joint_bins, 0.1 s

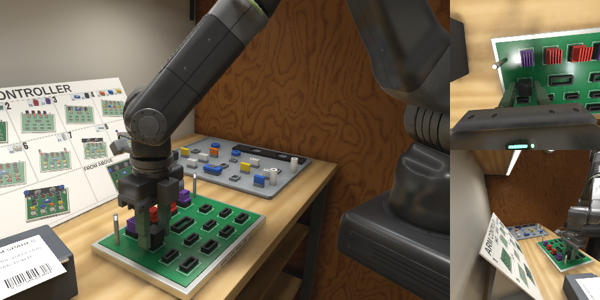R joints -62 51 89 0 40 43, 355 410 44, 0 0 -100, 33 -94 0, 38. Torso joints 486. Base. Camera -105 638 375, 73 -61 -32, -63 -78 4

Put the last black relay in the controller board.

128 124 128 128 132 127 88 128 128 128 128
